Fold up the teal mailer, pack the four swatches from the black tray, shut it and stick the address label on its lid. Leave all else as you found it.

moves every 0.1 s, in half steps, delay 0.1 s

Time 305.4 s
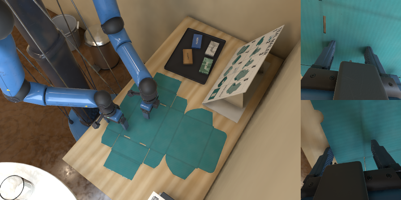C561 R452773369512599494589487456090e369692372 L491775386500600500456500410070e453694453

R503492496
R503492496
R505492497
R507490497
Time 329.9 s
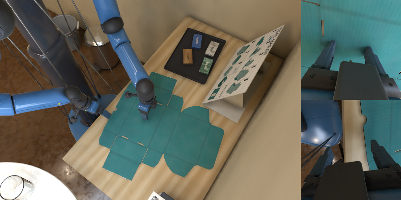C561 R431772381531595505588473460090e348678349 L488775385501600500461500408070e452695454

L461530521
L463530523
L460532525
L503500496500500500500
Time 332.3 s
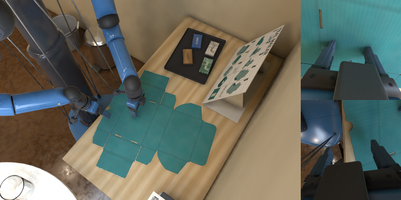C561 R430772381531595505588473460090e348678350 L474775390501600500460500408070e447696463

L500500498500500500500
hold
hold
hold
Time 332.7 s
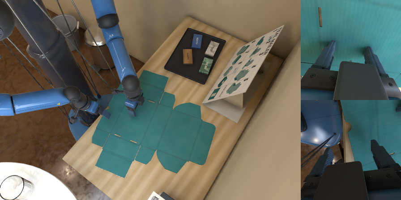C561 R430772381531595505588473460090e347678350 L473775390501600500460500408070e447696463

hold
R496492499500500502470 L499484506500506500522
R493482496497500505500 L498468512500514500500
R493478494496500507500 L497468516500518500500
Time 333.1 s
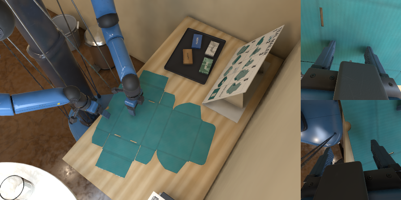C561 R430770381530595504588474460090e347678349 L473771391501600500456500410070e446696465

R493480494496500507500 L494476517500518500500
R495482497496500507500 L490484518496520497500
R496486497496500507500 L488488518495522497500
R501494496499502506500 L488492518495524497500
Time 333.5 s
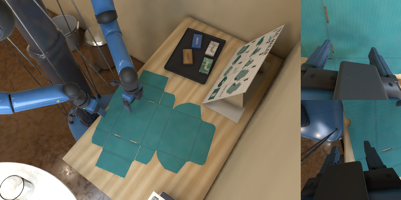C561 R428766380524597502590478461060e346678350 L471767395502600497442499418092e444696471

R507498495499500506500 L488492520493524494500
R513500495498500508500 L485492522493526494500
R518500493498500508500 L485492523493528496500
R520500490500500508500 L485492525491528496500
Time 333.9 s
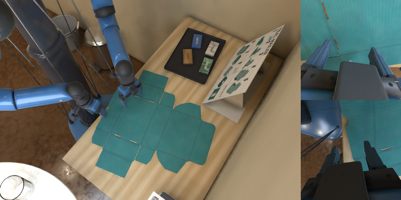C561 R431765379519598501590483461060e348680358 L468765400504600491427497432092e441695480

R527500489500500508500 L482494527491530494500
R533500486500500508500 L481494525491532494500
R538500485498500508500 L481494523491530494500
R542500484498500508500 L482496521491532494500
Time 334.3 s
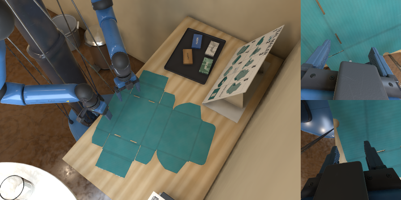C561 R438765376513599501591488461060e354685367 L464764405506598483413497451092e438693491

R544502482498498508500 L482498519491534494500
R546502483500498508500 L484498517491532494500
R548500485500500510500 L485498515491532494500
R546498485498500510500 L488498510489532492500
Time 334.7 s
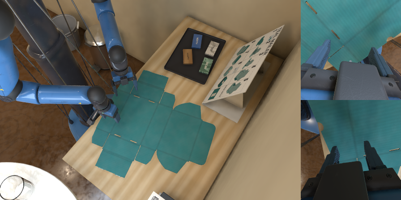C561 R448766372506600501592495462060e366691372 L460763409505597475403498475092e436691499

R544500486498500508500 L488500508489532492500
R539500490500500508500 L487500505490530490500
R537500491500500508500 L487502503488528487500
R536500493 L485504503486528487500
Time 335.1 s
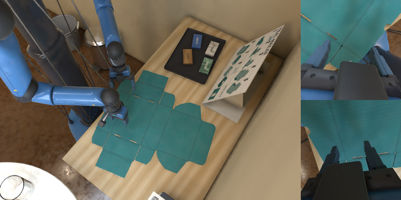C561 R457766370500600501592500462060e378694373 L458763410506594466400506498092e435688505

R533504497 L485506501486526487500
R533508499 L486506499488526489500
R533510499 L486508499490526490500
R531510498 L488510500490524490500
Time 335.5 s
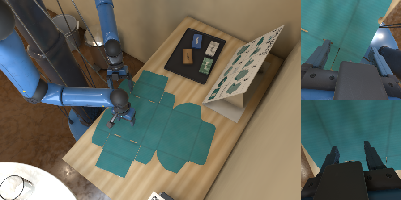C561 R464767369499600501592501462060e386696372 L455765410506590456403515517092e436686510

R529512500 L490510498490522490500
R526512501 L492512498490520490500
R524512501 L494514499492518490500
R524512501 L496514499491516492500
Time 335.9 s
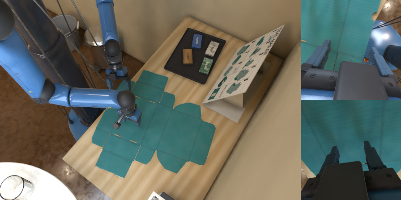C561 R471770369499600501592501462060e393696372 L453768410506586449408525531092e437685512

R520510500 L500518498493512494500
R518508502 L503532496496508497500
R516508503 L505540495
L502528498
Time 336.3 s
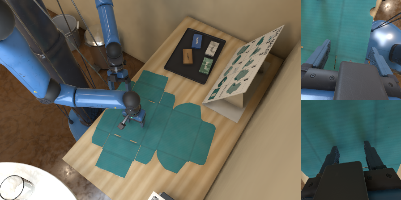C561 R475772370499600501592501462060e397696372 L453774409504584446411528536092e435686509

hold
R498500500 L500500500
hold
R500500500
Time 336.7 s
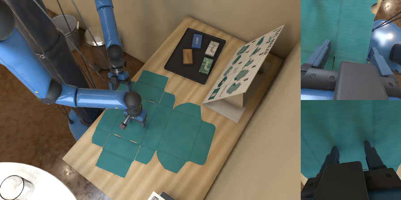C561 R475773369499600501592501462060e398696372 L453776409504584446411528536092e435686509

hold
R500504500
R500508500
R500512500
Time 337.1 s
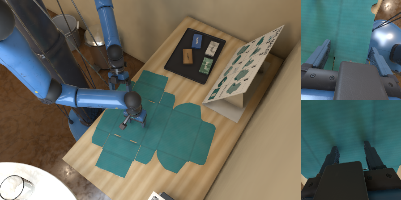C561 R475774369499600501592501462060e398696372 L453776409504584446411528536092e435686509

R500512500
R500512500
R500514500
R498518500
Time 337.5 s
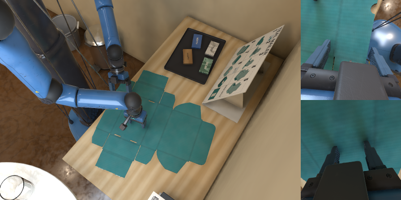C561 R475775369500600500592500462059e398696372 L453775409505584446411528536092e435686509

R498520500
R498522500
hold
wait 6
L506502499
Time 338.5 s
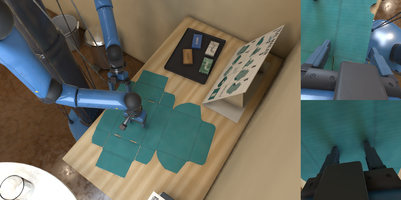C561 R475775369500600500592500462059e399696372 L453776409505584446411528536092e435686509

L511502498
L513502495
L513500495
L513498497
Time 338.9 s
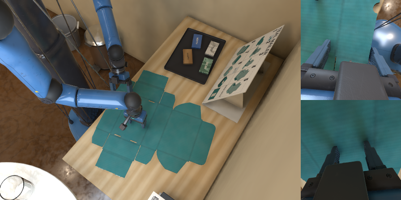C561 R475775369500600500592500462059e399696372 L455776409505584446411528536092e433687507

L511496496
L509494496
L509490496
L509486496
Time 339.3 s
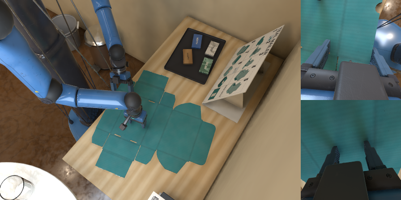C561 R475775369500600500592500462059e399696372 L456775409504584446411528536093e431687507

L511484496
R498524500 L511482494
L510480492
L512478490
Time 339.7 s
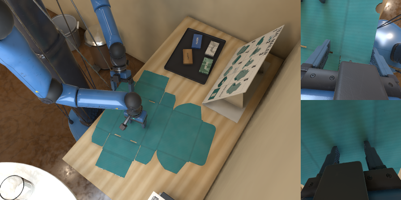C561 R475775369500600500592500461059e399696372 L457771409504584446411528537092e430686507

L516476491
L517476489
L517480489
L515486489
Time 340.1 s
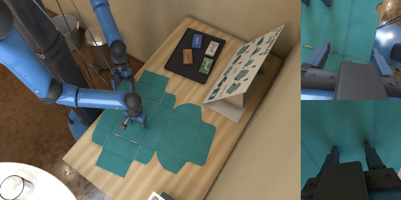C561 R476775369500600500592500461060e399696372 L459767408504584446411527537093e428686507

hold
hold
L508498491
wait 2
L512490490
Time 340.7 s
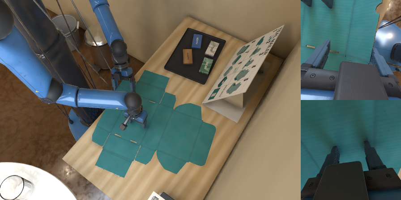C561 R476775369500600500592500461060e399696372 L459766408504584446411527537093e428686507

L517482489
L519482488
L519484488
L517488489
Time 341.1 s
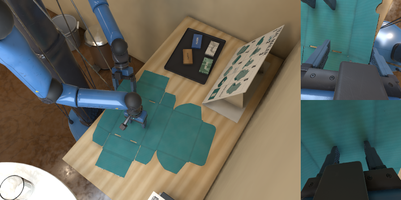C561 R476775369500600500592500461060e399696372 L461763407504584446411527537093e426686506

hold
hold
hold
hold
L512494490
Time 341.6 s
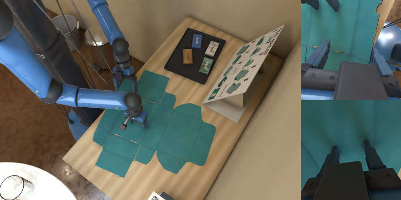C561 R476775369500600500592500461060e399696372 L462762407504584446411528537093e426686505

L518490489
L523488486
L523488486
L525490487
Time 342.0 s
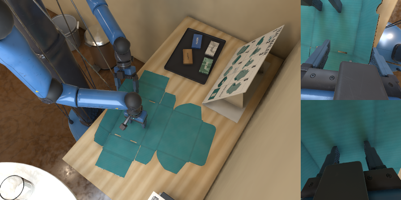C561 R476775369500600500592500461060e399696372 L464760406504584446411527537092e424687503

L527492487
L527494487
L527494487
L529496488
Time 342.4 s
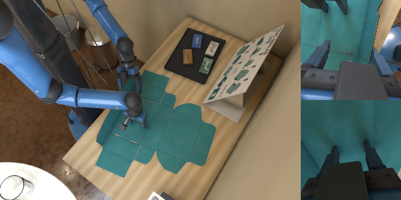C561 R476775369500600500592500461060e399696372 L469758404504584446411527537092e424688499

L529496486
L529498486
L529498486
L527498487
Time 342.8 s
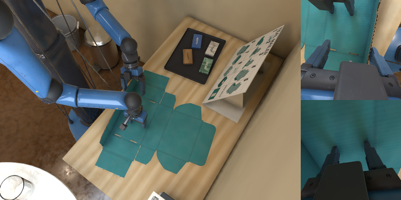C561 R476775369500600500592500461060e399696372 L473757402504584446411527536092e424690495

L522498490
L516498493
L511500494
hold
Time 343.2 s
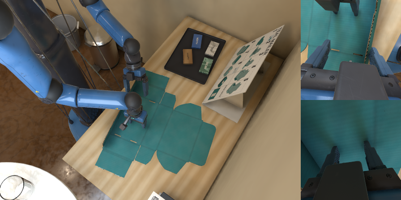C561 R476775369500600500592500461060e399696372 L475757401504584446411527536092e424691493

hold
hold
L501504496506498501500
L493508496512498502500
L486512497516498503500
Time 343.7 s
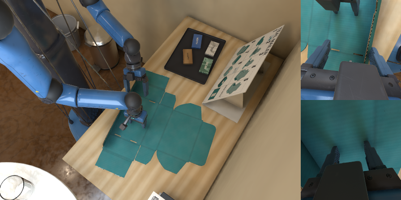C561 R476775369500600500592500461060e399696372 L475758401503586449410525536092e426691493

L482514500520498504500
L479516502522498504500
L477516502524496505500
L475516503523496507500
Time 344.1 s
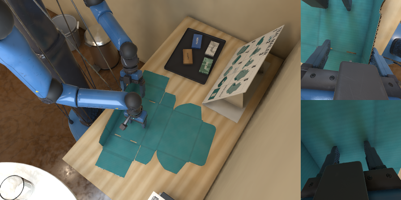C561 R476775369500600500592500461060e399696372 L470760402501593462409517538092e432692492

L475516503523498507500
L475514501523498507500
L477512502521498506500
L481512502517498506500
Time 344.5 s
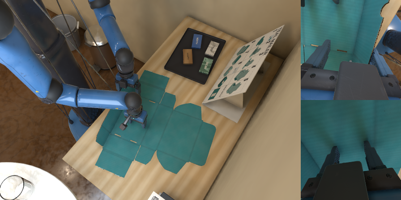C561 R476775369500600500592500461060e399696372 L464763403498598479408506538092e437694488

L485508503513498505500
L494504501507498504500
hold
L502502500502500500500
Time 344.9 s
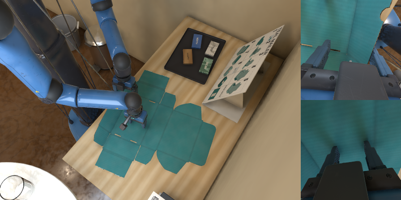C561 R476775369500600500592500461060e399696372 L461765404495599487407501537092e438694486

hold
L502500498
R496522499500498502476
R494510499
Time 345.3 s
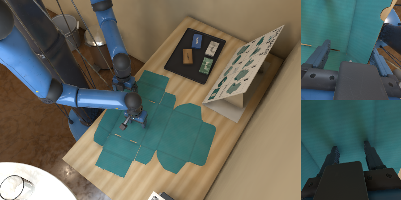C561 R476775369500600500592500461060e399696372 L461765404495599487407501537092e439694486

R494498499
R494488499
R500480498500498500500
R516484493 L498500500
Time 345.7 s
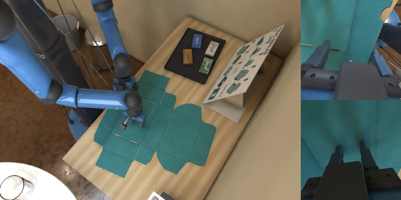C561 R475773369499600500592501462036e398696372 L461765404495599487407500537092e439694486

R527494487
R527504487
R520508492
R511506496
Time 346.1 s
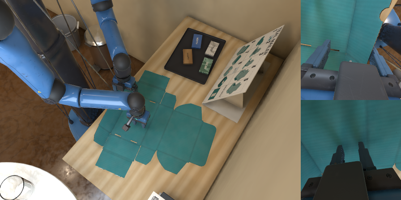C561 R480773367499600500593501462036e403696371 L461765404495599487407500537092e439694486

hold
hold
hold
hold
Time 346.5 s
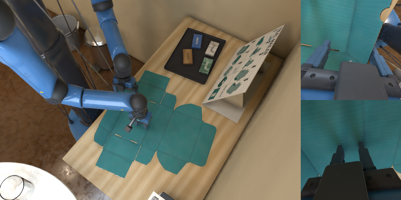C561 R481773367499600500593501462036e404696371 L461765404495599487407500537092e439694486

R500502500
R500508500
R500512500
R500512500
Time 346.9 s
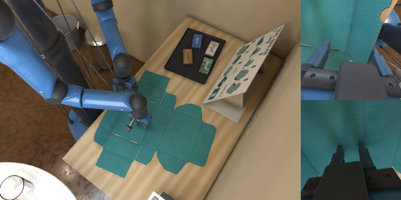C561 R481774367499600500593501462036e404696371 L461765404495599487407500537092e439694486

R500512500
R500514500
R498518500
R498520500
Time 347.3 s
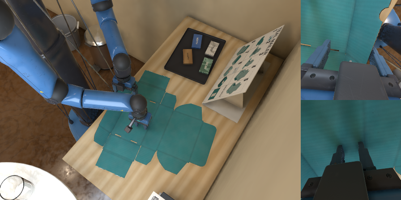C561 R481775367500600500593500462035e404696371 L461765404495599487407501537092e439694486

hold
hold
hold
hold
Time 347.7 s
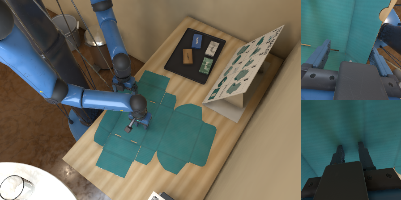C561 R481775367500600500593500462035e404696371 L461765404495599487407501537092e439694486

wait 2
L516494499507500497500
L529488498513502495500
L538484491
L542484486
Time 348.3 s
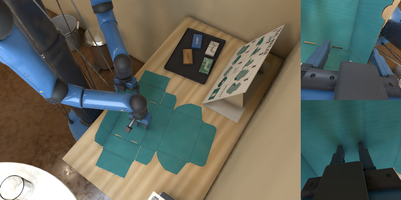C561 R481775367500600500593500462035e404696371 L465762403498600493408500538092e440695482

L544486482
L543488480502500500500
L540494482
L538500483
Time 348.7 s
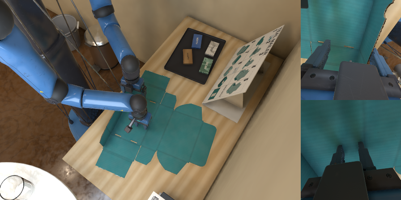C561 R481775367500600500593500462035e404696371 L474760400497600494408500538092e441696475

L536506485
L534510484
L531514486
L529516488
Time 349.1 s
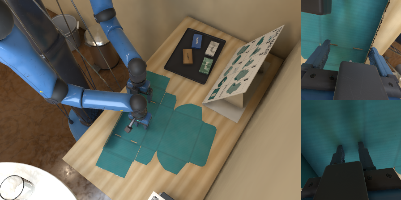C561 R481775367500600500593500462035e404696371 L480762397497600494408500538092e444696470

L524518491
L520518492
hold
L507506497
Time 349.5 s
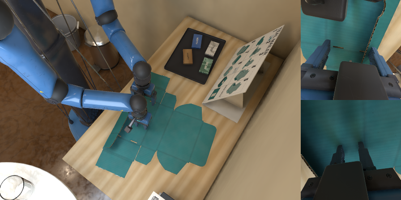C561 R481775367500600500593500462035e404696371 L484764396497600494408499538092e445696467

hold
hold
hold
L505506497
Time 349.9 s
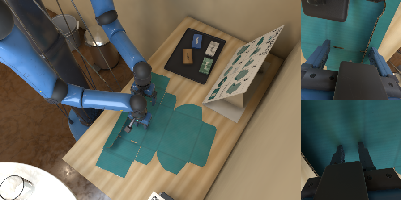C561 R481775367500600500593500462035e404696371 L484764396497600494408499538092e445696467

L507508497
L509512496
L511514496
L511518496
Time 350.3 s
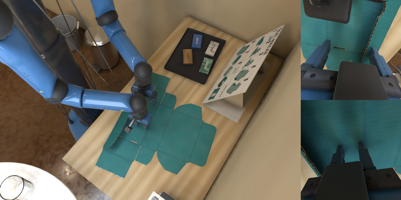C561 R481775367500600500593500462035e404696371 L485765395496600494408499538093e446696466

L511520496
L504502499500500500500
L502498498498500498500
L505502497
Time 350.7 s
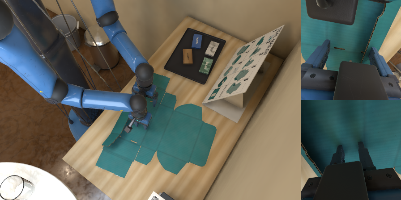C561 R481775367500600500593500462035e404696371 L485765395495600495408497538092e446696465

hold
hold
hold
L491496502497500495500
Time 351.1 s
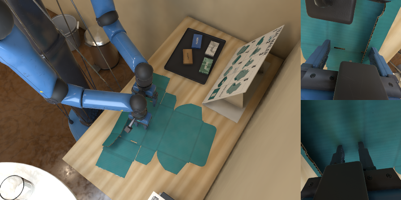C561 R481775367500600500593500462035e404696371 L485765395497600494408499538092e446696466

R498522502 L480486506495500493500
L474484509
L471486511
R498520500 L469488512
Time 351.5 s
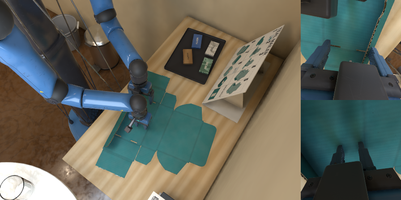C561 R481775367500600500593500462035e404696371 L479762397499600493408502538092e443696472

L465494513
L456504518
L449514520
L456518518
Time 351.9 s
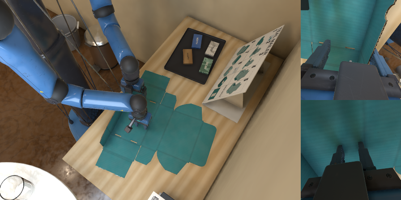C561 R481775367500600500593500462035e404696371 L469762401500600493408503538092e440695479

L469518514
L480514510
L487512505
hold
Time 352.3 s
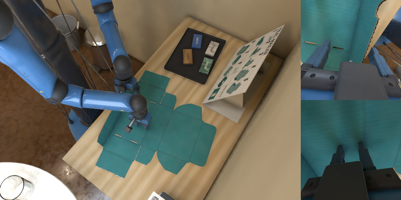C561 R481775367500600500593500462035e404696371 L463765404500600493408502538092e440695483

hold
hold
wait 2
L505502497
hold
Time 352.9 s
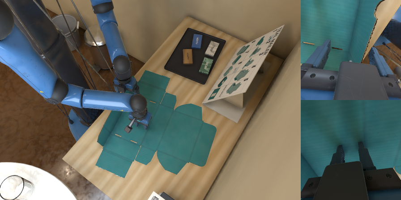C561 R481775367500600500593500462035e404696371 L463765404499600493408502538092e440695483

hold
hold
R498508502502500502540 L497476505500500502460
R498498502 L492452511502498502460
R498488502500502500500 L491448513502498502460
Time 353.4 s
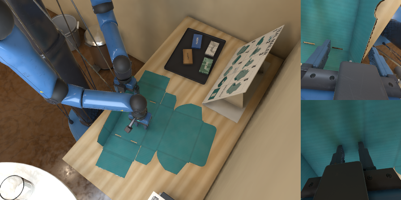C561 R481775367499600500593501462036e404696371 L463762404499600492407502538092e439695485

R500480502500504500500 L492456511502496502500
R496484501 L498472508502486502500
R492492500 L507488506502478502472
R488498500 L519496506502474502500
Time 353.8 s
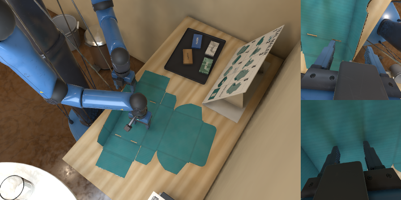C561 R480772367499600500592501461071e402696371 L462754406497600493405500531056e439694486

R488500500 L533496507502472502500
R485498501 L543496511502470502500
R483498503 L550498514500470502500
R483498503 L558500516500468502500
